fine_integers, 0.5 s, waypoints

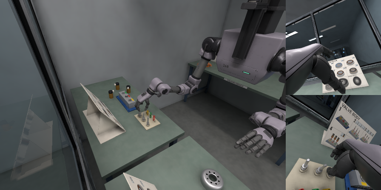R 525 -337 116, 7 2 -100, 96 -26 6, 34, tips 15 22 124, 23 71 125, 5 71 125, -11 40 67, -27 38 59. L 411 263 280, 78 -24 -57, -62 -22 -75, 96, tips 15 12 123, 26 -105 124, 5 -106 125, -16 -106 122, -40 -102 103. Base. Camera 960 384 786, -44 -72 -54, -85 52 0
52508,-33658,11622,24665,18983,998,3413,1516,2212,12415,2268,7145,12522,500,7105,12527,-1130,4011,6656,-2706,3763,5907,41110,26265,28029,-18524,16595,-11710,9600,1503,1198,12309,2592,-10544,12443,500,-10620,12530,-1612,-10634,12168,-3972,-10202,10318,0,0,0

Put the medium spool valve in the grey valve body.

52143,-33267,10731,24667,18981,985,3137,1516,2512,12415,2268,6895,12522,500,6805,12527,-1129,4087,6603,-2689,3768,5944,41114,26272,27986,-18518,16601,-11695,9600,1500,1195,12310,2592,-10540,12445,500,-10616,12531,-1612,-10634,12168,-3972,-10201,10319,0,0,0
